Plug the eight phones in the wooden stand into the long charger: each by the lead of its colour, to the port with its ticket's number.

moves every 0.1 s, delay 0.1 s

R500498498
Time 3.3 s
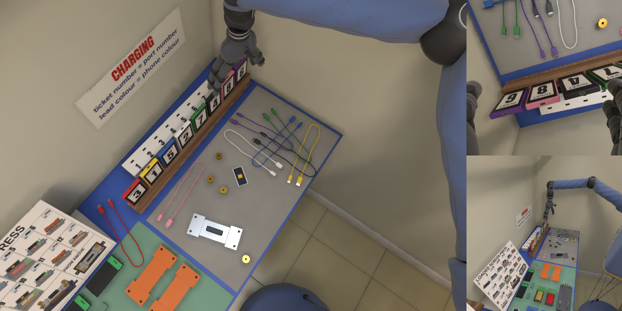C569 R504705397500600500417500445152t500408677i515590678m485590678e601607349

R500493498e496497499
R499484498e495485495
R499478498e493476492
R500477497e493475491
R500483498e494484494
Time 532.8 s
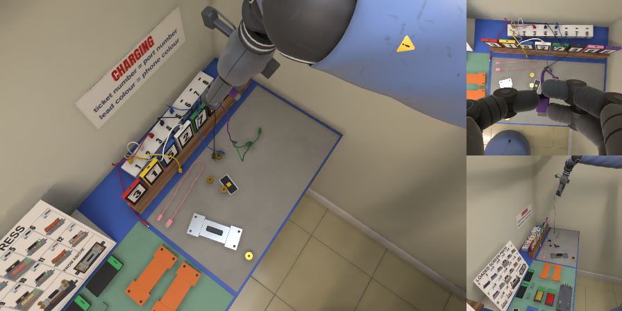C569 R497627335475595518559500581004t500483659i515506661m485514661e616561262

R501494498501500501500
R500488498
R499479497502500503500
R498472496503500504500
R499468495503500504500e502500499
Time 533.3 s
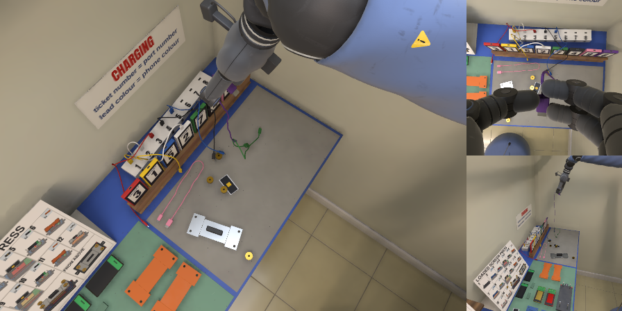C569 R496620334472594521559500581004t500483659i515506661m485514661e617560260

R498470496503500504500e501502503
R498478498502500504500e501503504
R500486499e499503503
R501492498501500501500e498503504
hold
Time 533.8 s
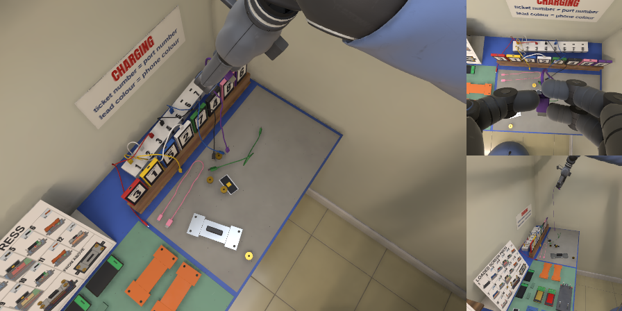C569 R495610334467592524559500580004t500483659i515506661m485514661e618560259

hold
hold
hold
hold
R502499500
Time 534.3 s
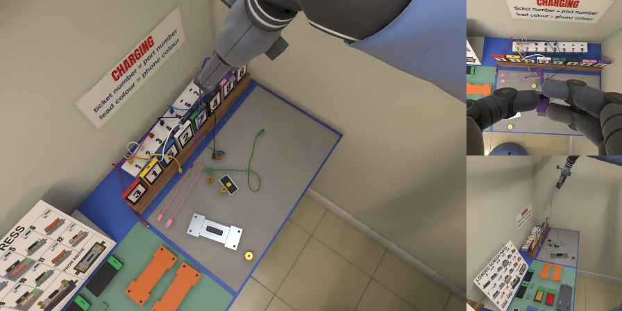C569 R495610333467591524559500580004t500483659i515506661m485514661e618560260

hold
hold
hold
hold
hold
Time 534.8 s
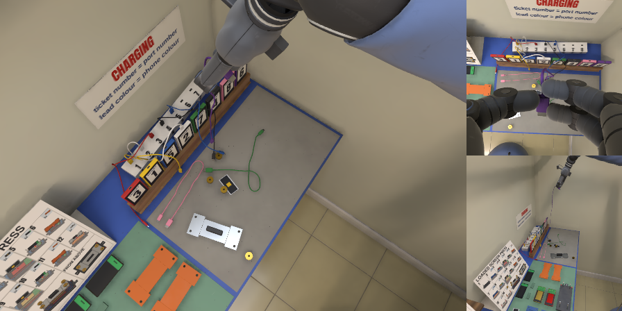C569 R495610334467591524559500580004t500483659i515506661m485514661e619560260

hold
hold
hold
hold
hold
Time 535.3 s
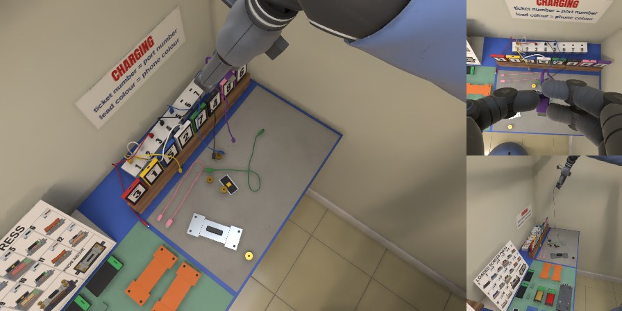C569 R495610334467591524559500580004t500483659i515506661m485514661e619560260

hold
hold
hold
hold
hold
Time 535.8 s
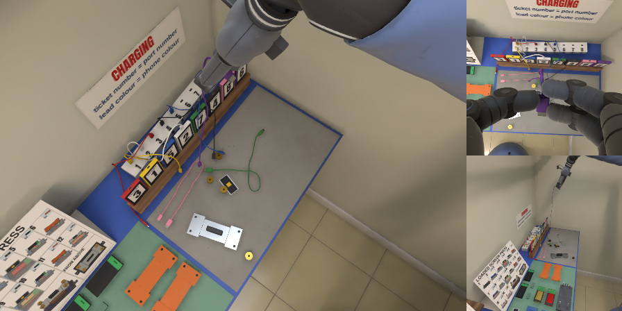C569 R495610334467591524559500580004t500483659i515506661m485514661e619560260

hold
hold
hold
hold
hold
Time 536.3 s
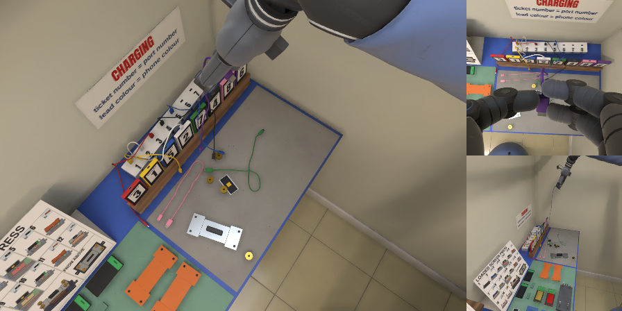C569 R495610334467591524559500580004t500483659i515506661m485514661e619560260

hold
hold
hold
hold
hold
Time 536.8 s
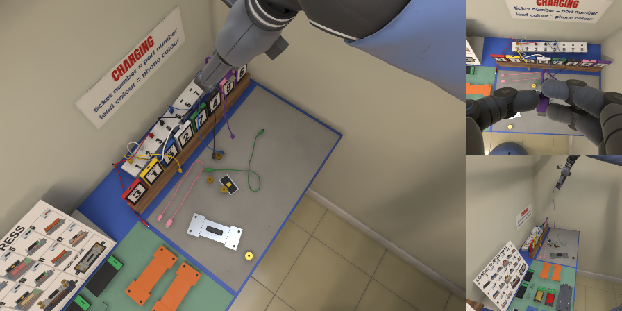C569 R495610334467591524559500580004t500483659i515506661m485514661e619560260

hold
hold
hold
hold
hold
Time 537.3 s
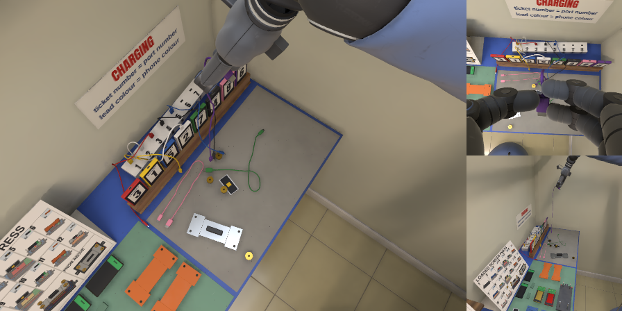C569 R495610334467591524559500580004t500483659i515506661m485514661e619560260

hold
hold
hold
hold
hold
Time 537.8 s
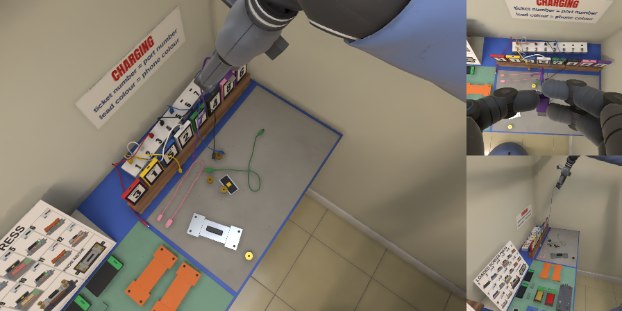C569 R495610334467591524559500580004t500483659i515506661m485514661e619560260

hold
hold
hold
hold
hold
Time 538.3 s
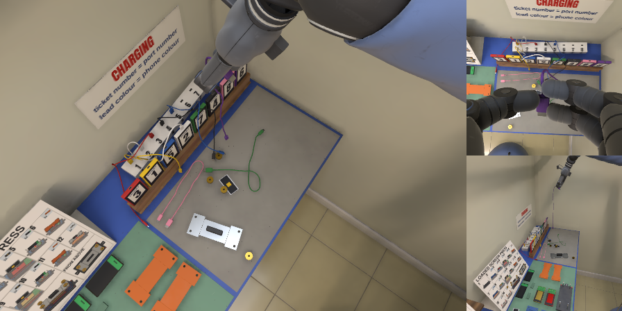C569 R495610334467591524559500580004t500483659i515506661m485514661e619560260

hold
hold
hold
hold
hold
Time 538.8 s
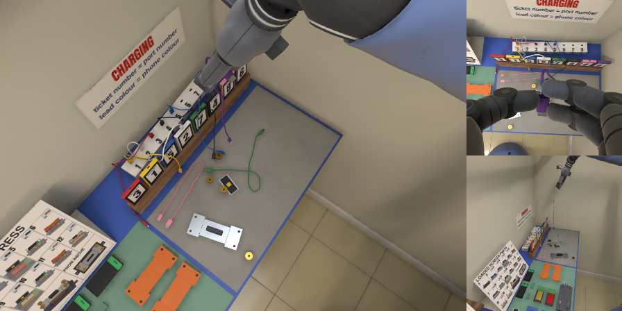C569 R495610334467591524559500580004t500483659i515506661m485514661e619560260

hold
hold
hold
hold
hold
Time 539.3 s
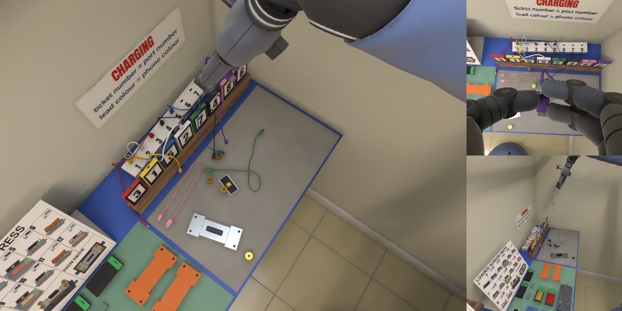C569 R495610334467591524559500580004t500483659i515506661m485514661e619560260

hold
hold
hold
hold
hold
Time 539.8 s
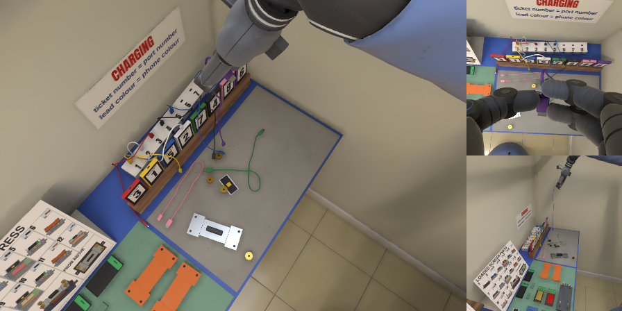C569 R495610334467591524559500580004t500483659i515506661m485514661e619560260

hold
hold
hold
hold
hold
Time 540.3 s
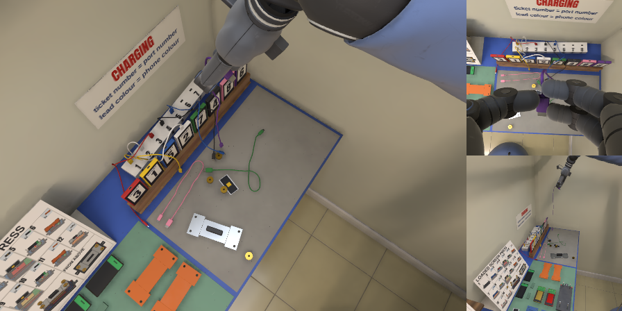C569 R495610334467591524559500580004t500483659i515506661m485514661e619560260

hold
hold
hold
hold
hold
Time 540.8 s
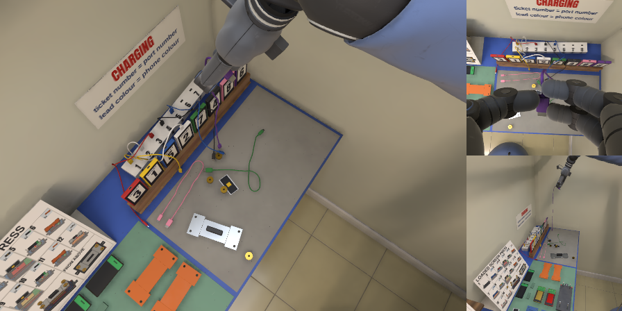C569 R495610334467591524559500580004t500483659i515506661m485514661e619560260

hold
hold
hold
hold
hold
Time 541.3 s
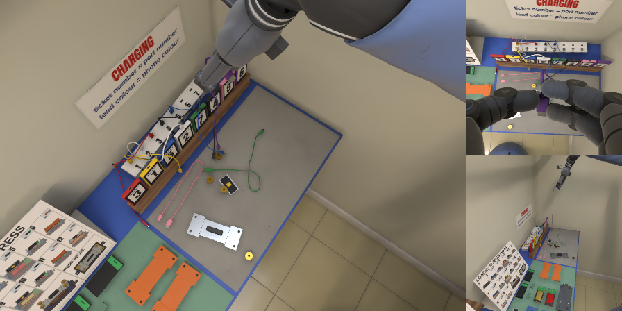C569 R495610334467591524559500580004t500483659i515506661m485514661e619560260

hold
hold
hold
hold
hold
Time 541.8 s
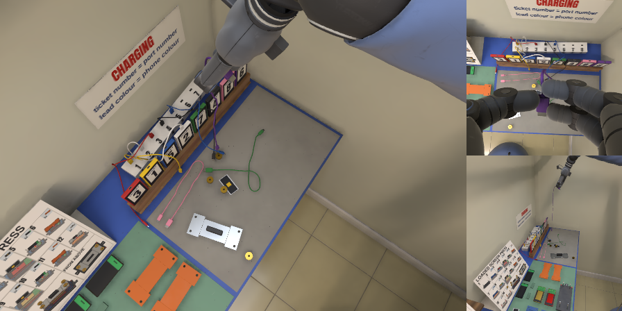C569 R495610334467591524559500580004t500483659i515506661m485514661e619560260

hold
hold
hold
hold
hold
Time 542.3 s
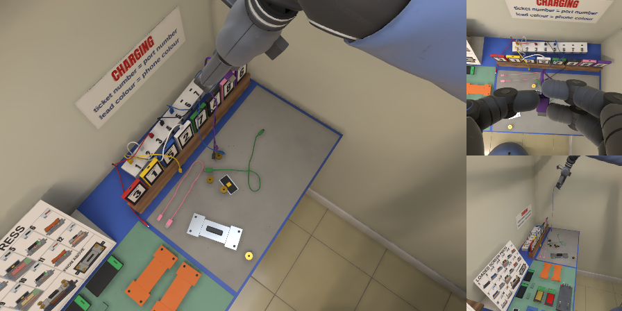C569 R495610334467591524559500580004t500483659i515506661m485514661e619560260

hold
hold
hold
hold
hold
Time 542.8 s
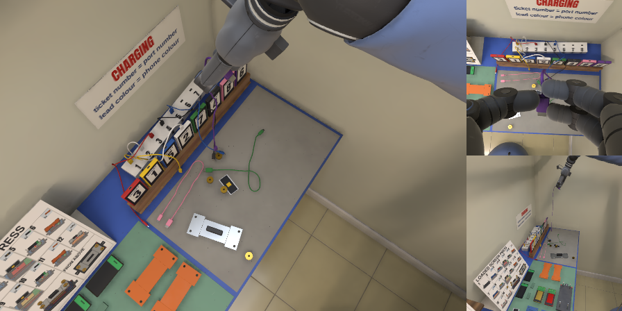C569 R495610334467591524559500580004t500483659i515506661m485514661e619560260

hold
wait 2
R504500501
R506502505
R510506510
R514510514499500499500
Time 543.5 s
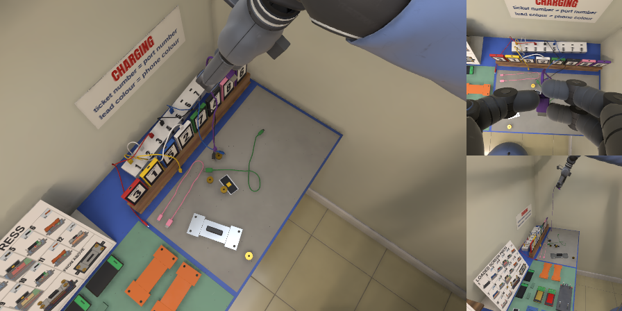C569 R496611335467591524559500580004t500483659i515506661m485514661e620561261

R518513519
R520514521500500499500
R521515522500500499500
R521515522499500499500
R521515522499500498500
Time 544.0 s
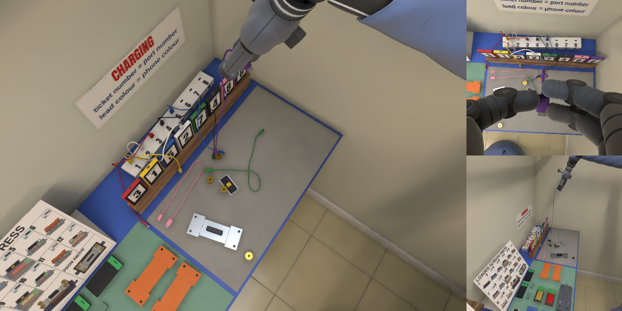C569 R506619347469592523559500581004t500483659i515506661m485514661e624565265

R520515521
R519515521500500499500t500504498
R520516522500500499500
R519517521499500498500
R517517519
